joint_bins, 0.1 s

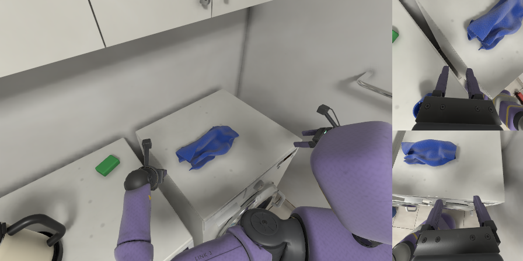R joints 90 49 -72 115 -99 55 12, 418 -28 171, 44 63 -64, 82 -57 1, 60. L joints 79 128 -78 111 -68 46 -20, 246 460 133, 64 2 -76, 5 -100 1, 34. Torso joints 314. Camera -95 271 707, 69 11 -72, 13 -99 -3

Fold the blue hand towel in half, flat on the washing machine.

128 128 128 128 128 128 128 225 137 115 117 118 140 134 98 107 128
